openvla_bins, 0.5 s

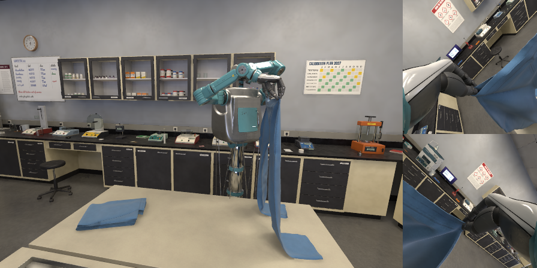R 384 -186 929, 38 92 -4, 88 -37 -30, 0, tips 15 37 125, 21 50 125, 4 48 125. L 439 -239 1219, 13 98 13, -94 8 34, 0, tips 15 -40 126, 23 -50 126, 6 -52 127. Base. Camera 778, 1 -98 -18

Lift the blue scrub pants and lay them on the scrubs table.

128 128 128 128 128 128 0 128 128 128 128 128 128 128 128 128 128 128 128 128 128 128 1 128 128 128 128 128 128 128 128 128 128 128 128
